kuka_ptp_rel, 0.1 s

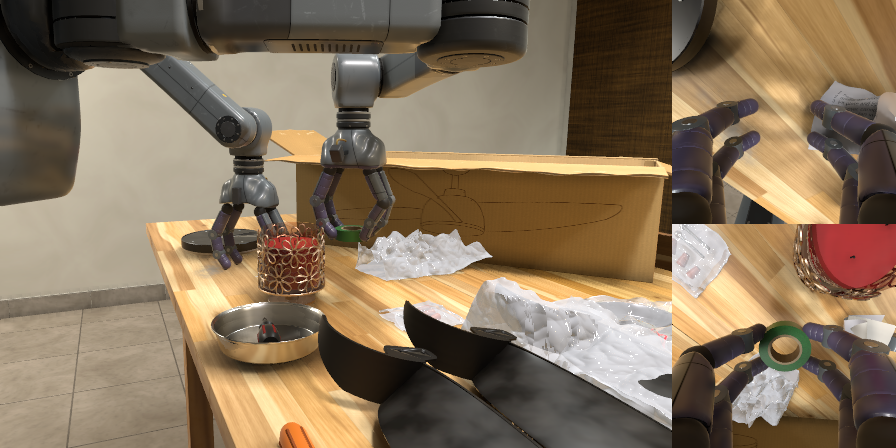R joints 89 75 -94 107 -92 85 119, 533 -312 107, 0 0 -100, -5 100 0, 40, tips 22 -29 175, 22 31 175, -22 30 176, -22 -28 175. L joints 117 1 -132 100 117 -50 171, 556 -81 19, 0 2 -100, 4 -100 -2, 60, tips 22 39 176, 22 -39 176, -22 -40 176, -22 40 176. Torso joints 541. Camera -379 -660 296, 91 38 -18, 39 -92 0

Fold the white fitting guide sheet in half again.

R: PTP_REL {A1 -0.01, A2 0.06, A3 0.00, A4 0.03, A5 0.01, A6 -0.03, A7 -0.04}
R: GRIP(25.9)
L: PTP_REL {A1 1.76, A2 -1.56, A3 -1.53, A4 0.13, A5 3.18, A6 1.76, A7 0.16}
L: GRIP(60.1)
